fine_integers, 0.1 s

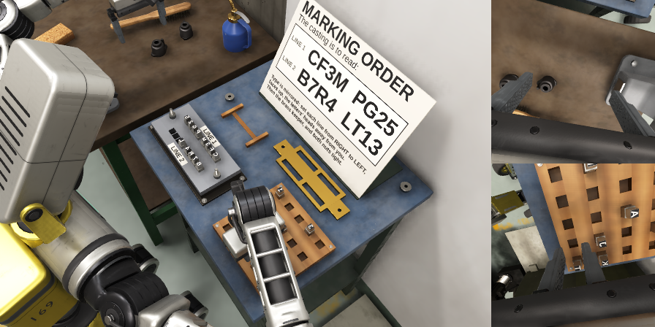R 286 -275 68, 0 1 -100, 97 -23 0, 25. L 518 322 164, 0 0 -100, -97 23 0, 110. Base. Camera 52 -487 912, 38 37 -85, 67 -74 -2
28571,-27546,6828,-24638,-19398,-71,2474,51820,32250,16381,19422,-24666,36,11000,0,0,0

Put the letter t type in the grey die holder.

27430,-31298,5624,-24687,-19420,70,2474,51819,32257,16388,19428,-24673,33,11000,-15,-5,-3
